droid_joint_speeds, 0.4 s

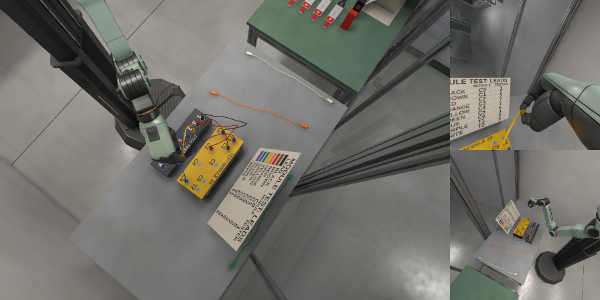R joints 68 29 117 -4 -94 24, 337 -586 430, 28 -21 -94, 1 -98 22, 0, tips 10 45 147, 23 67 150, 8 54 75, -14 52 68. Torso joints 826. Base. Camera 455 -776 1289, 3 22 -98, 99 -11 0

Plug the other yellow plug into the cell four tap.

[0.03, -0.09, -0.37, -0.26, 0.45, 0.74, 1.00, 0.003, -0.001, 0.000, -0.001, 0.000, 0.002, 0.000, 0.000, 0.000, 0.000, 0.000, 0.000, 0.000, 0.000, 0.000, 0.000]
